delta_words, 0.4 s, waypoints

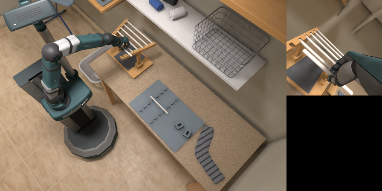R -170 1247 937, 0 100 0, 75 0 67, 8, tips 15 33 125, 21 55 126, 4 56 126. Base. Camera 1531, -2 91 41, 100 3 0

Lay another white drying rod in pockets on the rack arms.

R left 10 away 12 ccw 1 tipleft 1 close 8t503509498i500493498m500499500 B500500500
